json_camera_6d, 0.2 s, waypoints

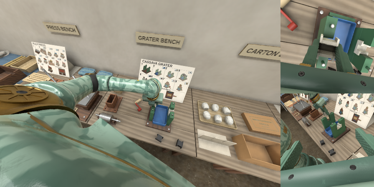R 426 185 243, -65 -32 69, 73 -51 46, 110. L 88 61 609, 19 42 89, 96 13 -26, 33. Base. Camera 1454, 0 -62 -79
{"right": {"position": [0.426, 0.185, 0.243], "rotation": [-0.204, -0.803, -0.560, 0.731, -0.505, 0.458], "gripper": 0.110}, "left": {"position": [0.088, 0.061, 0.609], "rotation": [0.227, -0.899, 0.375, 0.956, 0.132, -0.261], "gripper": 0.033}, "base": [0.000, 0.000, 0.000]}

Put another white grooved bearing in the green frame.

{"right": {"position": [0.425, 0.185, 0.243], "rotation": [-0.204, -0.803, -0.561, 0.731, -0.506, 0.458], "gripper": 0.110}, "left": {"position": [0.087, 0.067, 0.615], "rotation": [0.227, -0.896, 0.381, 0.956, 0.131, -0.262], "gripper": 0.000}, "base": [0.000, 0.000, 0.000]}
